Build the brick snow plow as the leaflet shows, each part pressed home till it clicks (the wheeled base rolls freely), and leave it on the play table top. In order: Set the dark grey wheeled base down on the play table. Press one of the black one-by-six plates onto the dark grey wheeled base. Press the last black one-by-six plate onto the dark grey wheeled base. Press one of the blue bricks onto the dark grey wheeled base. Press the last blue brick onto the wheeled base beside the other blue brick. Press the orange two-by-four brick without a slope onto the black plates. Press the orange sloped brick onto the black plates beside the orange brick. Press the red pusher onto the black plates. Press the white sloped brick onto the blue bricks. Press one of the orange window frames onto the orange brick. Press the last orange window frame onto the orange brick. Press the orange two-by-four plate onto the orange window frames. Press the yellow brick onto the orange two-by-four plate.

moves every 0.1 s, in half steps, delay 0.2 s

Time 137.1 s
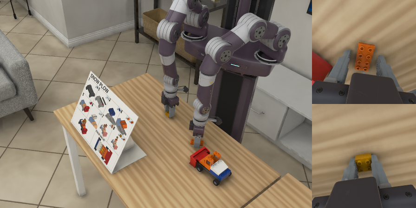C539 R521784578500600500447500585031e515658570 L553786527500600500520500598056e564659533

hold
L502498501
hold
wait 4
R504500499
hold
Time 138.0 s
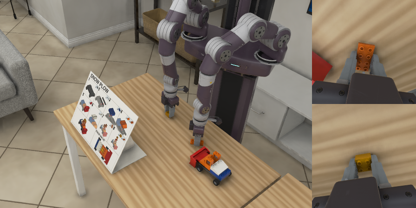C539 R521784578500600500447500585031e515658570 L553785527500600500520500598031e564659533

R504498501
hold
hold
L502476499500496500500
L505452491500488500500
L509432467500470500500
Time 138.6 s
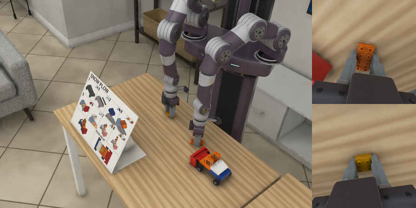C539 R521784578500600500447500585031e516658570 L553785527500600500519500598031e564658533

L516424440502454501500
L523426415502440501500
L527434402500432500500
L531442394501428498500
L533448391501430498500
